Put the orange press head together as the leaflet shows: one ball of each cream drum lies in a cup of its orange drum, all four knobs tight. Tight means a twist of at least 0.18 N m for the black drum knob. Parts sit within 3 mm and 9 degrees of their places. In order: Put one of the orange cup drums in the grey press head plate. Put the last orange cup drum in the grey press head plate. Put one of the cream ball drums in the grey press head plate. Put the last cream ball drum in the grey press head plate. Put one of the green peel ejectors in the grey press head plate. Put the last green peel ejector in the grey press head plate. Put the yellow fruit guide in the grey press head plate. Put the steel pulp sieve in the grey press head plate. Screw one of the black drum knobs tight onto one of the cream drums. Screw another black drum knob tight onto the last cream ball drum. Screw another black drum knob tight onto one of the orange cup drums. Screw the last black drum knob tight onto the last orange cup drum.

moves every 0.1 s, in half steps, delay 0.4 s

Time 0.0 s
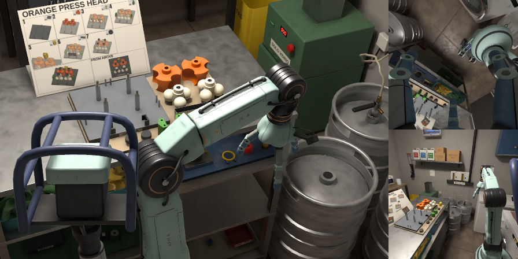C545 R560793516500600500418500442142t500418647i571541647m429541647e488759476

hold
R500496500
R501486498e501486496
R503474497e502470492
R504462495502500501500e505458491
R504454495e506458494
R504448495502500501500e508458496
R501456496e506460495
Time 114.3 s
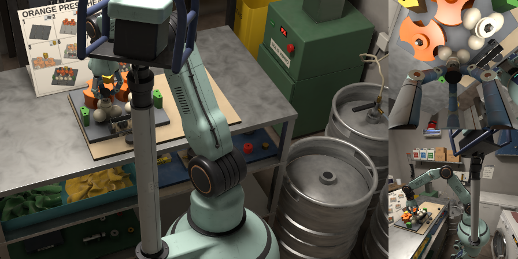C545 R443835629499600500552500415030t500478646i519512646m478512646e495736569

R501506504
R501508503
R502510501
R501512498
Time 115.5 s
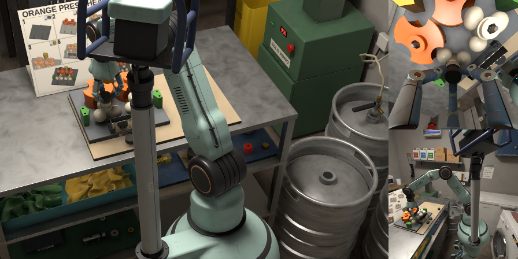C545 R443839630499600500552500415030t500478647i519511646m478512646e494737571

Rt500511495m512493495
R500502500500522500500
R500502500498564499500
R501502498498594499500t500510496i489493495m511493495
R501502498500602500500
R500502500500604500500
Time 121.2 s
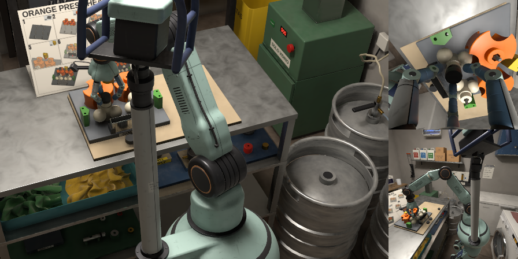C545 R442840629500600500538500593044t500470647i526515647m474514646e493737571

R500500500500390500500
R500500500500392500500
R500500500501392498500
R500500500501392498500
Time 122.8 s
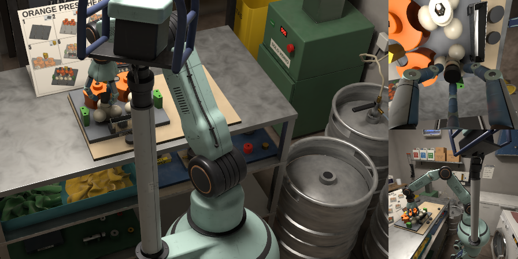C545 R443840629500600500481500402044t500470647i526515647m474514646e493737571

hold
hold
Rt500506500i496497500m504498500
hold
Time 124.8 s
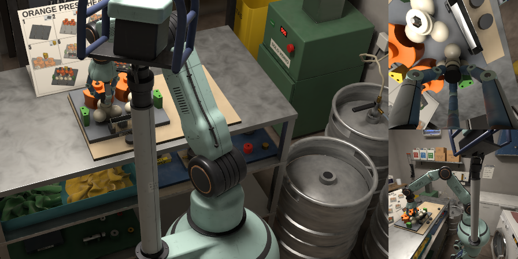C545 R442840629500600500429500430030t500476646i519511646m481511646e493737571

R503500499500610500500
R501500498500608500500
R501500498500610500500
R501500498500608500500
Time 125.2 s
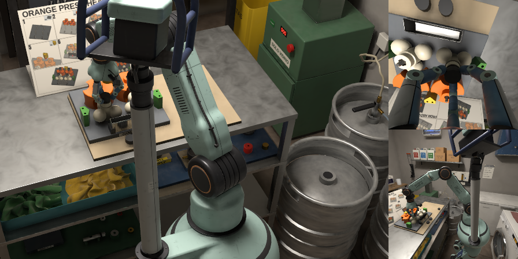C545 R442840629500600500400500505030t500476646i519512646m481511647e493737571

R501500498500608500500
R501500498500608500500
R499498497500610500500
R499498497500612500500
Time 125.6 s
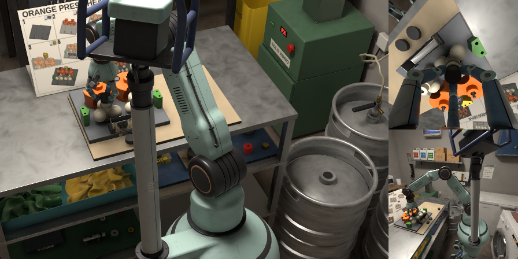C545 R442840630500600500437500577030t500476646i519512646m481511647e493737571

R499500497500608500500
R499498497500610500500
R499498497500610500500
R499498497502610501500
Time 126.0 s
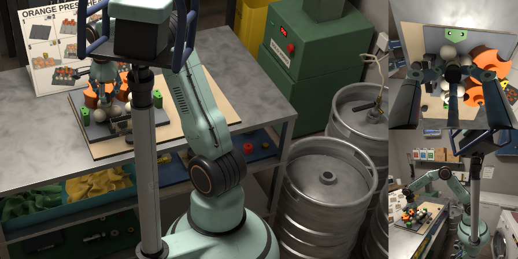C545 R443840630501600500515500599030t500476646i519512646m481512647e493738571

R499498496502608501500
R499498497499610502500
R499498497499610502500
R499498497500610500500
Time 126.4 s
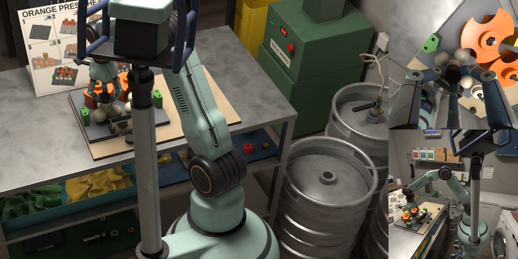C545 R443840630501600500583500556030t500476646i519512646m481512647e493738571

R499498497500602500500
R498498499500564500500
hold
R498498499500504500500t500508498i488494495m509491495
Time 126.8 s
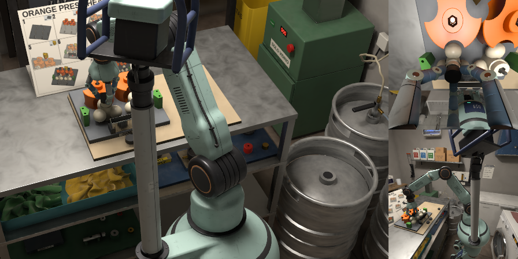C545 R443840629500600500597500476030t500476646i520511647m481512646e493737571

Rt500506498i490495496m507492496
Rt500507497i489494495m508491495
Rt500506498i491495496m507494496
R498498499500498500500t500502499i497498499m503498499
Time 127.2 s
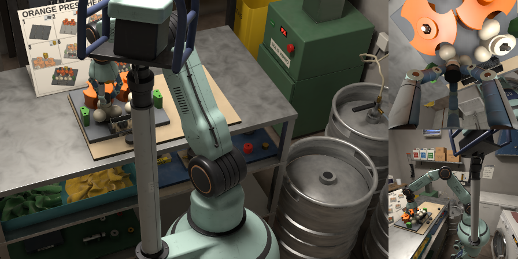C545 R443840629500600500581500441030t500476646i520511647m481511646e493737571

Rt500499500i501500500m499501500
R498500499500498500500t500497500i503502500m497502500
R500500500500488500500t500495500i504502500m496502500
R500500500500452500500t500494500i505503499m494503500
R500500500500412500500t500497500
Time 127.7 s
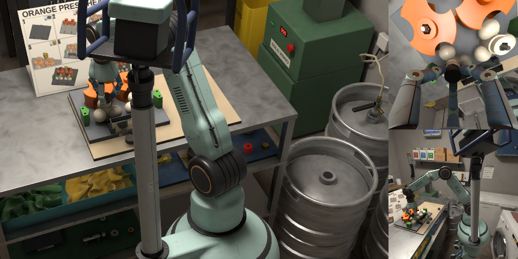C545 R443840629500600500581500441031t500475647i520512647m481511647e493737571

R500500500500394500500i502501500
R500500500500390500500t500501500
R500500500500392500500
R502500501500392500500
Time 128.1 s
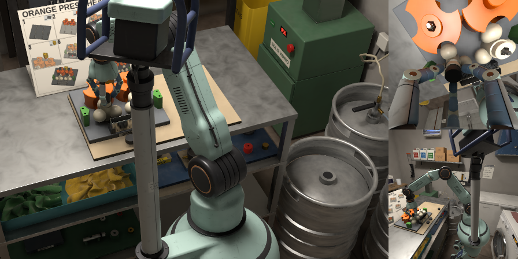C545 R443840629500600500590500455040t500470647i524514647m477514647e493737571

R502502501500390500500
R500502500500390500500
R500500500500394500500
R500500500498390499500
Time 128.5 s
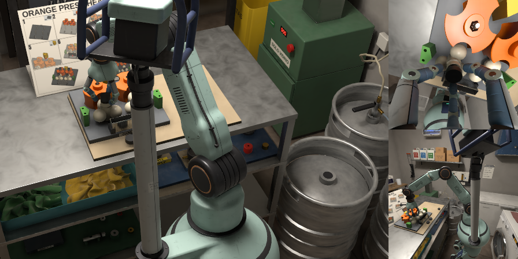C545 R443840629500600500594500535045t500470647i526515647m474515647e493737571

R500500500498390499500
R498500499500390500500
R498500499500392500500
R500500500500392500500
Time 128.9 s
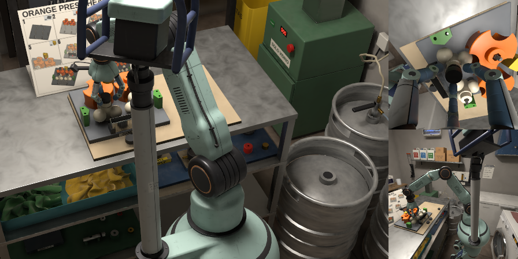C545 R443840629500600500538500593044t500470647i526515647m474515647e493737571

R499500502500392500500
R499500502500392500500
R500502500500390500500
R501500498500392500500
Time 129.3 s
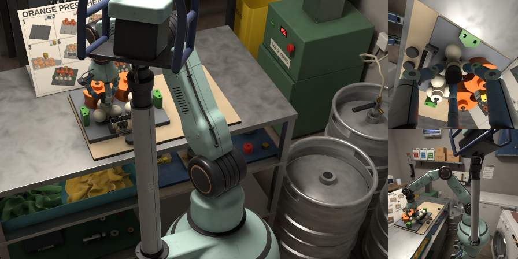C545 R443840629500600500456500590044t500470647i526515647m474515647e493737571

R501500498500392500500
R500500500500392500500
R500500500500392500500
R500500500500392500500
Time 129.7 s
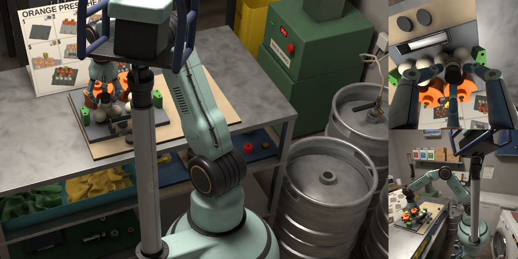C545 R442840629500600500404500529044t500470647i526515647m474515647e493737571

R500500500501392498500
R500500500501390498500
R500500500500392500500
R500500500500390500500
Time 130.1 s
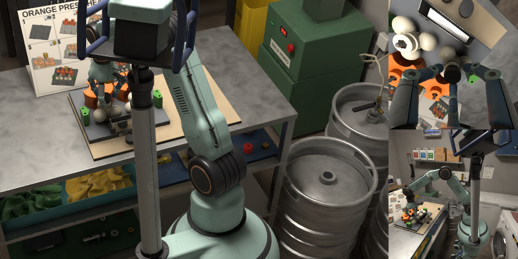C545 R443840629500600500414500448044t500470647i526515647m474515647e493737571

R500500500500390500500
R500500500500398500500
R500500500500438500500
R500498500500480500500
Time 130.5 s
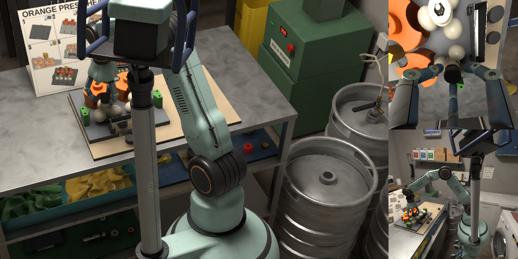C545 R443840629500600500480500402044t500470647i526515647m474515647e493737571

hold
R500500500
Rt500505500i495497500m505497500
hold
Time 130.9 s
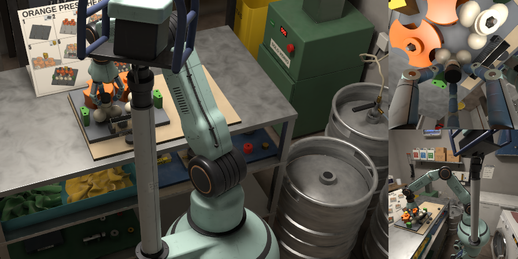C545 R443840629500600500546500411044t500470647i526515647m474515647e493737571

Rt500505500i495497500m505497500
Rt500505500i495497500m505497500
Rt500500499i495497500m505497500
Ri499500500m505497500
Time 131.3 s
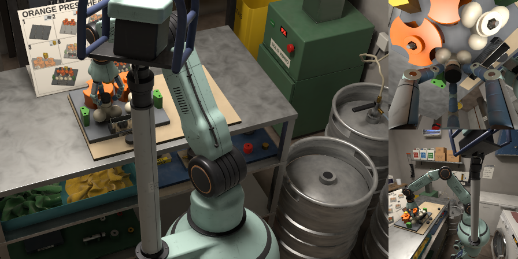C545 R443840629500600500547500412040t500473647i524514647m476514647e493737571

Rt500505498i495497497m505497497
Rt500510497i490494495m508496495
R500500500500506500500m508496495
R500500500500546500500
R500500500500588500500t500508498m508495497
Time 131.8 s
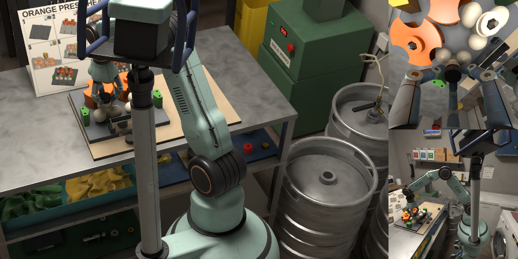C545 R443840629500600500547500412033t500474646i521512648m480511648e493737571

R500500500500604500500i490494495m508494496
R500500500500608500500t500509497i488493495m510493496
R501500498500610500500t500510496i487493494m511492495
R501500498500610500500t500511496m512492494
